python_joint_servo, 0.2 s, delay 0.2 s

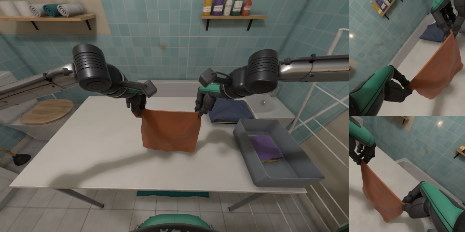R joints 131 57 -123 131 75 -49 69, 422 -90 284, -4 18 -98, 96 27 1, 0, tips 14 42 124, 22 51 126, 4 48 126, -12 47 122, -27 49 110. L joints 83 56 -70 132 60 -86 54, 424 122 285, 2 9 -100, -96 28 1, 0, tips 16 -41 124, 22 -52 126, 8 -51 125, -12 -47 122, -28 -49 109. Torso joints 315. Base. Head 0 41. Camera 109 0 574, 71 0 -70, 0 -100 0
right.servo_j([2.289, 0.993, -2.143, 2.288, 1.302, -0.854, 1.209])
right.gripper.move(0.000)
right.move_thumb(0.014, 0.042, 0.124)
right.move_index(0.022, 0.051, 0.126)
right.move_middle(0.004, 0.048, 0.126)
right.move_ring(-0.012, 0.047, 0.122)
right.move_little(-0.027, 0.049, 0.110)
left.servo_j([1.442, 0.983, -1.226, 2.299, 1.039, -1.493, 0.942])
left.gripper.move(0.000)
left.move_thumb(0.016, -0.041, 0.124)
left.move_index(0.022, -0.052, 0.126)
left.move_middle(0.008, -0.051, 0.125)
left.move_ring(-0.012, -0.047, 0.122)
left.move_little(-0.028, -0.049, 0.109)
torso.move(0.315)
base.move(0.000, 0.000, 0.000)
head.move(-0.001, 0.721)

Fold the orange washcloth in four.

right.servo_j([2.279, 1.005, -2.148, 2.291, 1.289, -0.843, 1.209])
right.move_thumb(0.022, 0.083, 0.098)
right.move_index(0.019, 0.025, 0.112)
right.move_middle(0.006, 0.034, 0.118)
left.servo_j([1.452, 0.959, -1.258, 2.308, 0.987, -1.537, 0.920])
left.move_thumb(0.021, -0.084, 0.098)
left.move_index(0.018, -0.025, 0.112)
left.move_middle(0.005, -0.039, 0.118)
